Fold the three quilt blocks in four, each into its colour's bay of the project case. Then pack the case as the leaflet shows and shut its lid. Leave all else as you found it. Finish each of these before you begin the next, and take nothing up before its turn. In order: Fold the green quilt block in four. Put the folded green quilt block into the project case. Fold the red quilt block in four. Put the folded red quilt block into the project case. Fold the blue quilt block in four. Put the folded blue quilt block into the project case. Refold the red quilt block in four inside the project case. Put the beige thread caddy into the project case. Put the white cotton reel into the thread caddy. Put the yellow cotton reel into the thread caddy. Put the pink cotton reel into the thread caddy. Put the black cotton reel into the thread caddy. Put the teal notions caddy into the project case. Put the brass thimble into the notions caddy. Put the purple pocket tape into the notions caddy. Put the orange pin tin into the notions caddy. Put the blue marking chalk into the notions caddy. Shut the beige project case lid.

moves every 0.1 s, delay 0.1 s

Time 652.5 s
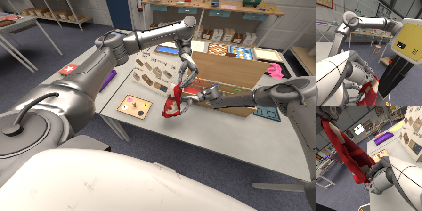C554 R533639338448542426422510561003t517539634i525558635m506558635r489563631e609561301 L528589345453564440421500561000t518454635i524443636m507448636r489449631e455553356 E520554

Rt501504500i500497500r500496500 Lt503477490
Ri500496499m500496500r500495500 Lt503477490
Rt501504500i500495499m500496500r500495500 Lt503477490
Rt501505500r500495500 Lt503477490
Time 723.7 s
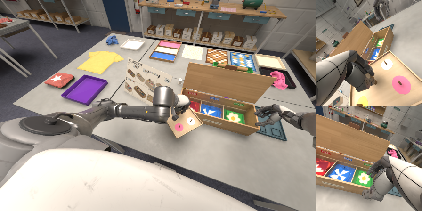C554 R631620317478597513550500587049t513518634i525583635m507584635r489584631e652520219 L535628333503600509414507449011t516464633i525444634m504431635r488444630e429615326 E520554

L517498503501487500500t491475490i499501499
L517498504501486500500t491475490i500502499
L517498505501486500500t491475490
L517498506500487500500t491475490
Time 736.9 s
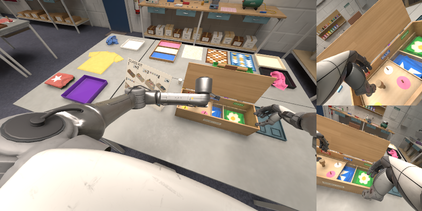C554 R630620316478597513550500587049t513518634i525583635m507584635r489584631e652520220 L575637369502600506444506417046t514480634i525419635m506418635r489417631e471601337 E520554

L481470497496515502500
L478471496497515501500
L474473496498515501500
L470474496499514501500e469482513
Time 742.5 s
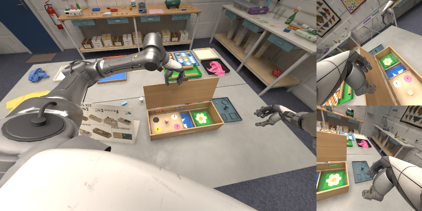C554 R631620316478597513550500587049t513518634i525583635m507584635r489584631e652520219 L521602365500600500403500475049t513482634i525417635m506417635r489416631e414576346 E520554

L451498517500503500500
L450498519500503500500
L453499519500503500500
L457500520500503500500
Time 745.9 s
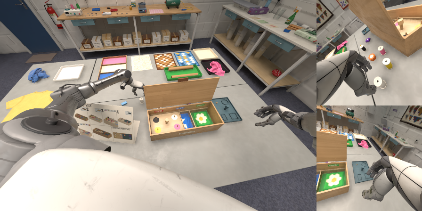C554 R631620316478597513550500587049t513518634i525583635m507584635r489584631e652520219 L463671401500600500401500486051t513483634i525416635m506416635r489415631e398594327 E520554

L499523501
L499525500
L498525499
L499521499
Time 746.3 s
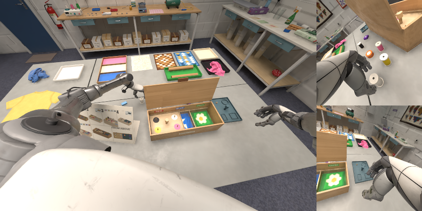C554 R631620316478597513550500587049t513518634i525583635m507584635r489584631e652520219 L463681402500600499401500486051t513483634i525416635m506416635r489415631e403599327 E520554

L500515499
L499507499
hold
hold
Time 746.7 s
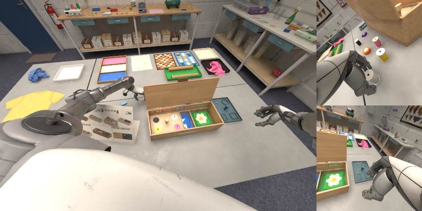C554 R631620316478597513550500587049t513518634i525583635m507584635r489584631e652520219 L463688402500600499401500486051t513483634i525416635m506416635r489415631e407602327 E520554

hold
Lt500498500i500501500m500501500r500501500
Lt501495500i500505500m500505500r500505500
L500499499t501492500i500508500m500508500r500508500
Lt502490501i500510500m500510500r500510500
Lt501491501i500511500m500510500r500511500
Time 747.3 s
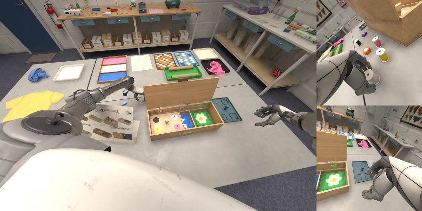C554 R631620316478597513550500587049t513518634i525583635m507584635r489584631e652520219 L462688402500600500401500486042t514479634i525421635m506420635r489419631e407602327 E520554

Lt501492500i500505500m500504500r500504500
Lt500501500i499500500m500505500r500504500
Lt500495498i499503499m500501499r500504500
Lt501489497i499507498m500502499
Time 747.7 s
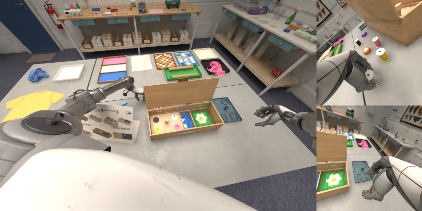C554 R631620316478597513550500587049t513518634i525583635m507584635r489584631e652520219 L463688402500600500401500486029t515473635i525427636m506428636r489428631e407602327 E520554

Lt501488497m500501499
Lt501490498m500502499r500502500
Lt500490498m500503499
Lt500490498
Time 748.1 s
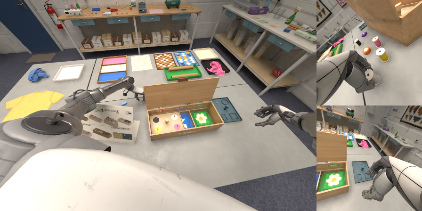C554 R631620316478597513550500587049t513518634i525583635m507584635r489584631e652520219 L463688402500600500401500486028t515472634i525427635m506428635r489432631e407602327 E520554

Lt500490498
Lt500490497i499507498
Lt500489497
Lt500489497
Lt500489498
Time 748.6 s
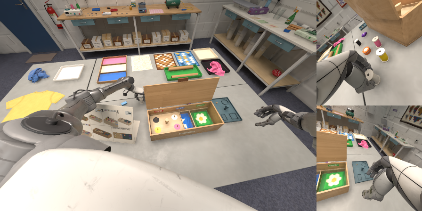C554 R631620316478597513550500587049t513518634i525583635m507584635r489584631e652520219 L463688402500600500401500486028t515471634i525428635m506428635r489433631e407602327 E520554

Lt500489498i500508498
Lt500488497
Lt500488497
Lt500488497
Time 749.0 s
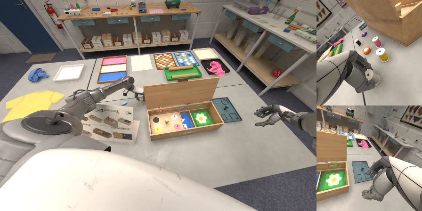C554 R631620316478597513550500587049t513518634i525583635m507584635r489584631e652520219 L463688402500600500401500486027t515471634i526428635m506428635r489433631e407602327 E520554

Lt500488497m500504499
L500497499t500488497i498509498
L500487499t500487497
L500475499t500487497
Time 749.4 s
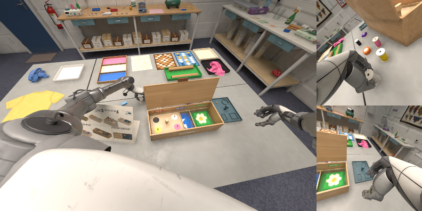C554 R631620316478597513550500587049t513518634i525583635m507584635r489584631e652520219 L463687402500600500401500486027t515471634i525428635m506428635r489433631e407602327 E520554

L499463499t500487497e483482503
L499455499t500487497e481478504
L499451499t500487497e482477503
L499451499t500487497e485478503
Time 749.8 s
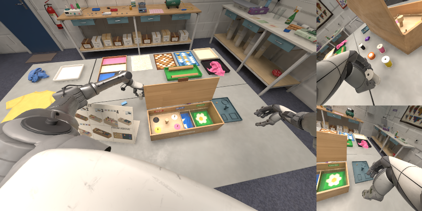C554 R631620316478597513550500587049t513518634i525583635m507584635r489584631e652520219 L463671402500600500401500486027t515471634i525427635m506428635r489433631e399595328 E520554

L500451498t500487497e486477503
L500451497t500487497
L499450496t500487497
L499451495t500487497
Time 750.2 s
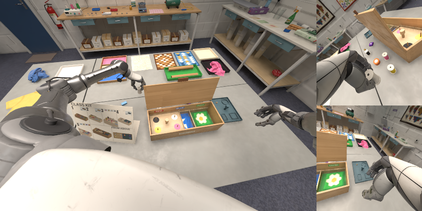C554 R631620316478597513550500587049t513518634i525583635m507584635r489584631e652520219 L463650401500600500401500486027t515471634i525427635m506428635r489433631e392585328 E520554

L499452495t500487497
L499453494t500487497
L500455492t500487497
L502455490t500487497
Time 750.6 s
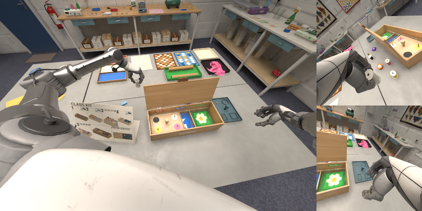C554 R631620316478597513550500587049t513518634i525583635m507584635r489584631e652520219 L462630399500600500401500486027t515471634i525427635m506428635r489433631e386575328 E520554

L507453485t500487497
L512453479t500487497e493476500
L516457473t499487497
L519462471t499487497
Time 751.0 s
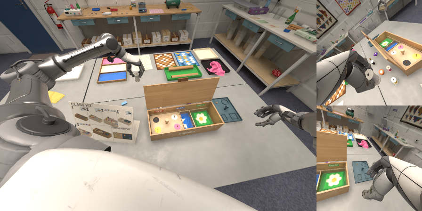C554 R631620316478597513550500587049t513518634i525583635m507584635r489584631e652520219 L466610392500600500401500486027t515471634i525427635m506428635r489433631e382565327 E520554

L521475471499499499500t499487497
L524487472t499487497
L530496472499498500500t499487497
L536500471500497500500t499487497
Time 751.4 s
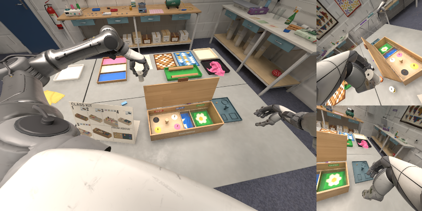C554 R631620316478597513550500587049t513518634i525583635m507584635r489584631e652520219 L476601380500600500401500484027t515471634i525427635m506428635r489433631e380560327 E520554

L540501470500497499500t499487497
L543501470500498499500t499487497
L543502473500497499500t499487497
L542504476500497499500t499487497
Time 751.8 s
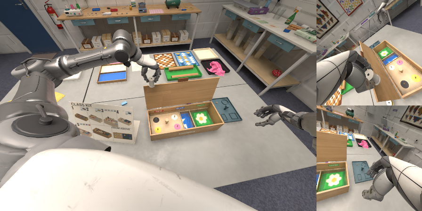C554 R631620316478597513550500587049t513518634i525583635m507584635r489584631e652520219 L494602368500600500402500480027t515471634i525427635m506428635r489433631e387565332 E520554

L540507481t499487497
L538510484500499500500t499487497
L538517486t499487497
L540524487t499487497
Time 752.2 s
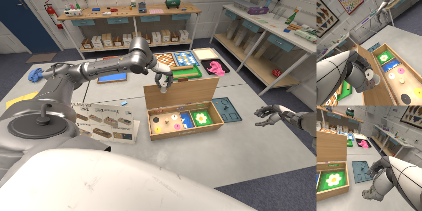C554 R631620316478597513550500587049t513518634i525583635m507584635r489584631e652520219 L511606360500600499403500477027t515471634i525427635m506428635r489433631e400574339 E520554

L539532488t499487497
L536537489t499487497
L530541491t499487497
L523542494t499487497
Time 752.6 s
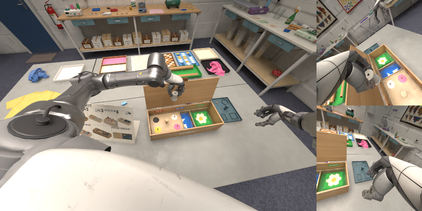C554 R631620316478597513550500587049t513518634i525583635m507584635r489584631e652520219 L528620356499600499403499477027t515471634i525427635m506428635r489433631e416587342 E520554

L514543496t499487497
L506543497t499487497
L501543499t499488497
L498545499t498488497
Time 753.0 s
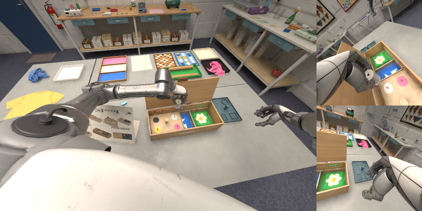C554 R631620316478597513550500587049t513518634i525583635m507584635r489584631e652520219 L534639354500600499403499477027t515471634i525428635m506428635r489433631e423598338 E520554

L496547500t498487497i499509498
L497547500t498487497
L497541500t498487497
L497531499t498487497
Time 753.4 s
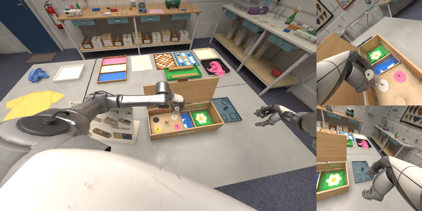C554 R631620316478597513550500587049t513518634i525583635m507584635r489584631e652520219 L534658354500600499403499477027t515471634i525428636m506428635r489433631e424607331 E520554

L497517499t498487497
Lt498487497
Lt498487497
Lt498487497
L499500500t498487497
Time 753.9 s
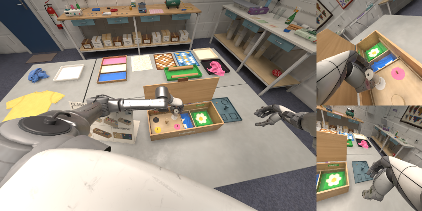C554 R631620316478597513550500587049t513518634i525583635m507584635r489584631e652520219 L534665354500600500403500477027t515471634i525428636m506428635r489433631e424611328 E520554

L499501501t498487497
L498502501t498487497
L498503501t498487497
L498504501t498487497
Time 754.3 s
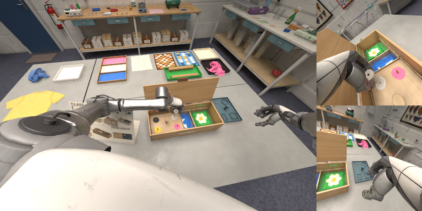C554 R631620316478597513550500587049t513518634i525583635m507584635r489584631e652520219 L534666355500600500403500477027t515471634i525428636m506428635r489433631e424611328 E520554

L499504501t498487497
L499505500t498487497
L499505499t498487497
L499505499t498487497
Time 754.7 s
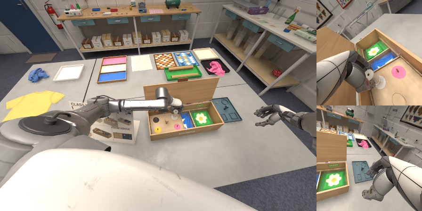C554 R631620316478597513550500587049t513518634i525583635m507584635r489584631e652520219 L534668355500600500403500477027t515471634i525428636m506428635r489433631e424612328 E520554

L499504499t498488497
L498503499t498488497
Lt498487497
Lt498487497
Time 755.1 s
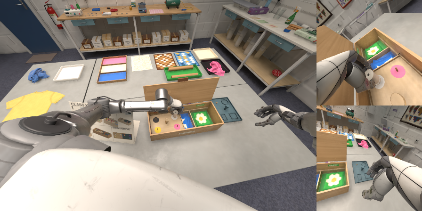C554 R631620316478597513550500587049t513518634i525583635m507584635r489584631e652520219 L534670355500600500403500477027t515471634i525428636m506428635r489433631e425613327 E520554

L499499500t498487497
Lt498488497
Lt498488497
L499501499t498487497
L499503499t498487497
L499505499t498487497
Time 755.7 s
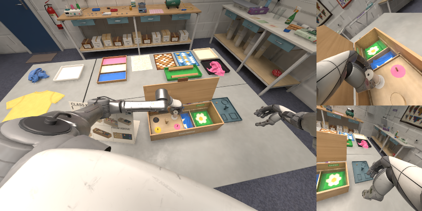C554 R631620316478597513550500587049t513518634i525583635m507584635r489584631e652520219 L534670355500600500403500477027t515471634i525428636m506428635r489433631e425613327 E520554

L499506499t498488497
L499507499t497488497
L499507500t497487497
L499506500t497487497
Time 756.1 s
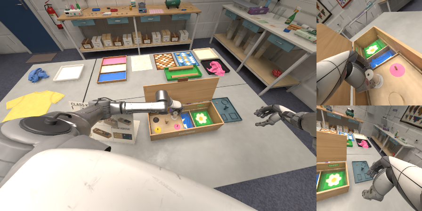C554 R631620316478597513550500587049t513518634i525583635m507584635r489584631e652520219 L534674355500600500403500477027t515471634i525428636m506428635r489433631e425614326 E520554

L499503499t497487497
L499501499t497487497
L499500499t497487497
Lt497487497
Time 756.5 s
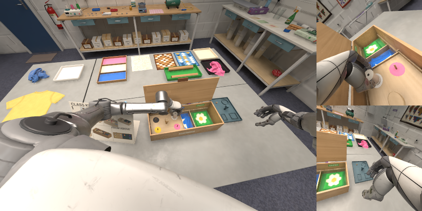C554 R631620316478597513550500587049t513518634i525583635m507584635r489584631e652520219 L534675355500600500403500477027t515471634i525428636m506428635r489433631e426614325 E520554

Lt497487497
Lt498490497i499507498m500502499
Lt499497499i500502499m500501499
Lt500501500i500499500m500499500
Lr500499500
Li500499500m500499500r500498500
Lt500501500i500499500m500498500r500498500
Lt500503500i500497500m500496500r500496500
Lt499507499i500494500m500493500r500491500
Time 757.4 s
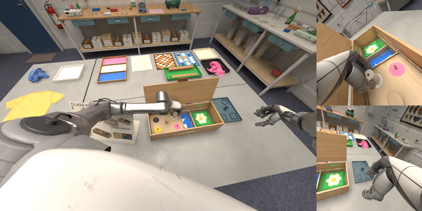C554 R631620316478597513550500587049t513518634i525583635m507584635r489584631e652520219 L534675355500600500403500477032t515474634i525426635m506426635r489431631e426615325 E520554

Lt499508500i500492500m500492501r500487500
Lt499505500m500494500r500489500
hold
hold
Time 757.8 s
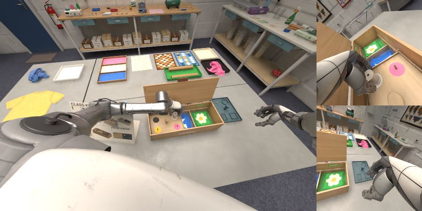C554 R631620316478597513550500587049t513518634i525583635m507584635r489584631e652520219 L534675355500600500403500477048t513481634i525418636m506418635r489418631e426615325 E520554

hold
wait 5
L498488499
L498475500
L498463500500501500500
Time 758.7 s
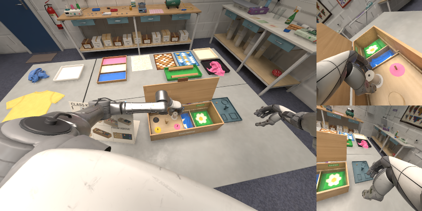C554 R631620316478597513550500587049t513518634i525583635m507584635r489584631e652520219 L534672355500600500403500477048t513482634i525417636m506417635r489417631e425614326 E520554

L497457500500502500500
L493455499500504500500
L488455499500505500500
L482456498499506500500
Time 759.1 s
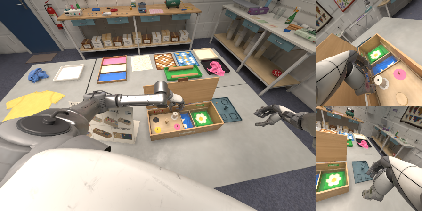C554 R631620316478597513550500587049t513518634i525583635m507584635r489584631e652520219 L532654355500600500402500481048t513482634i525417636m506417635r489417631e422607331 E520554

L478457498499506500500
L478464499499504500500
L481474499499503500500
L489485499
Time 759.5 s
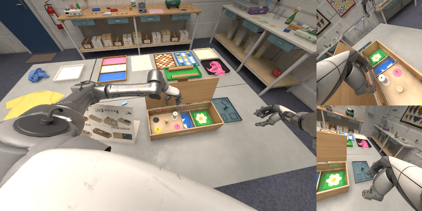C554 R631620316478597513550500587049t513518634i525583635m507584635r489584631e652520219 L524638355501600500401501488048t513482634i525417636m506417635r489417631e413595336 E520554

hold
hold
hold
Le501494504
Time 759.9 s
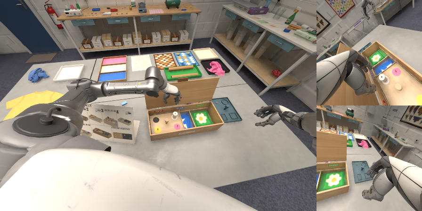C554 R631620316478597513550500587049t513518634i525583635m507584635r489584631e652520219 L522636355500600500401500489048t513482634i525417636m506417635r489417631e411592337 E520554

Le499482510
Le498471514
Le499466515
L498499500500500500500e500466514
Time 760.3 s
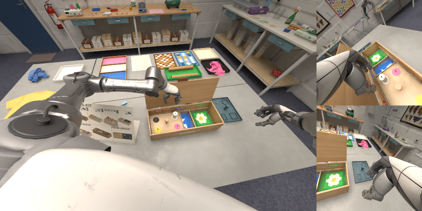C554 R631620316478597513550500587049t513518634i525583635m507584635r489584631e652520219 L522636355500600500401500489048t513482634i525417636m506417635r489417631e410585340 E520554

Le502473511
hold
hold
hold
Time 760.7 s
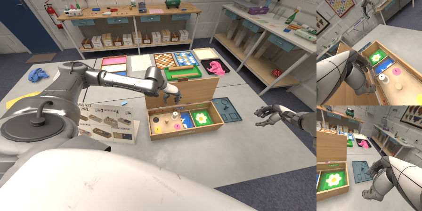C554 R631620316478597513550500587049t513518634i525583635m507584635r489584631e652520219 L522636355500600500401500489048t513482634i525417636m506417635r489417631e410574344 E520554

L491487500500501500500r500499500
L483475501t500502500i500498500m500498501r500498500
L476464502500502500500
L470460503500503500500t500501500m500499500e476458496
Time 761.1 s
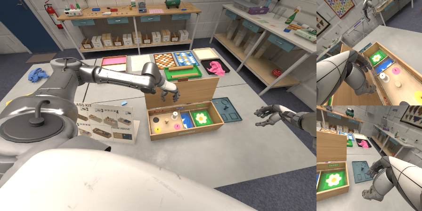C554 R631620316478597513550500587049t513518634i525583635m507584635r489584631e652520219 L518629355500600500401500490050t513482634i525416636m506416635r489416631e406570344 E520554

L467459505e473457492
L467463507499502500500e474460489
L467470508499503500500
L466477510
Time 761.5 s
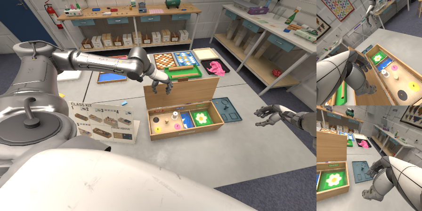C554 R631620316478597513550500587049t513518634i525583635m507584635r489584631e652520219 L505613358501600500400501494051t513483634i525415636m506416635r489415631e395553340 E520554

L464486512500503500500
L461492514500503501500
L457496519499503501500
L453497525499504500500
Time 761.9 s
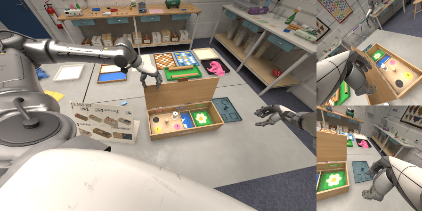C554 R631620316478597513550500587049t513518634i525583635m507584635r489584631e652520219 L489607364500600500400500498051t513483634i525415636m506416635r489415631e385542333 E520554

L453498529500504500500
L456498531500503501500
L463499531500503501500
L471500529500504501500e505502506
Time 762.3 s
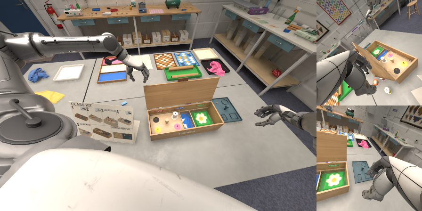C554 R631620316478597513550500587049t513518634i525583635m507584635r489584631e653520219 L470607377501600500400501503051t513483634i525415636m506416635r489415631e379539326 E520554

L483504525500504501500
L494512522500504501500
L499527520500504501500
L500540519500505500500
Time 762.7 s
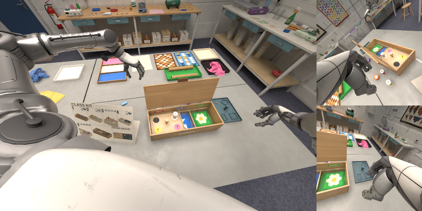C554 R631621316478597513550500587049t513518634i525583635m507584635r489584631e653520220 L464611388501600499400501509051t513483634i525415636m506416635r489415631e381542329 E520554

L500549515501505500500
L500552511501504501500e518529513
L502549504501503501500e516526510
L507543498e514525508
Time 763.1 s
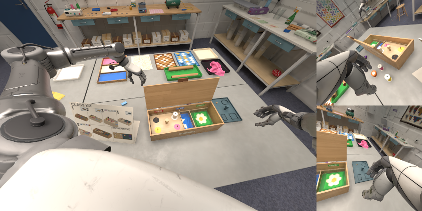C554 R631620316478597513550500587049t513518634i525583635m507584635r489584631e653520219 L464632394500600499401500516051t513483634i525415636m506416635r489415631e388554335 E520554

L513540493e513524506
L518540490e514526505
L520541489e516526505
L518542488e516524505
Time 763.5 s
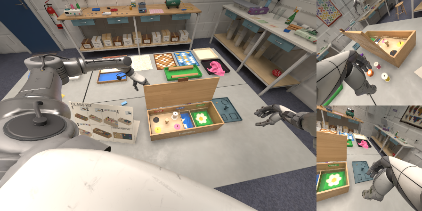C554 R631620316478597513550500587049t513518634i525583635m507584635r489584631e652520219 L470650391500600499401500517051t513483634i525415636m506416635r489415631e394564337 E520554

L516542488
L514540487
L510533489
L507524492
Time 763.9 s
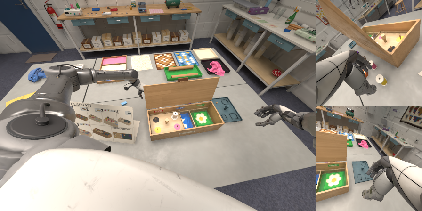C554 R631620316478597513550500587049t513518634i525583635m507584635r489584631e652520219 L477668387500600499401500517051t513483634i525415636m506416635r489415631e400574338 E520554

L503513495
hold
L499499499
hold
L499500499
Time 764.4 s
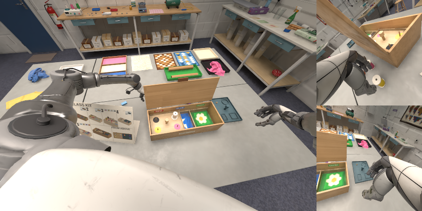C554 R631620316478597513550500587049t513518634i525583635m507584635r489584631e652520219 L478673385500600500401500517051t513483634i525415636m506416635r489415631e402579338 E520554

L500504498
L500509497
L500515497
L500519498
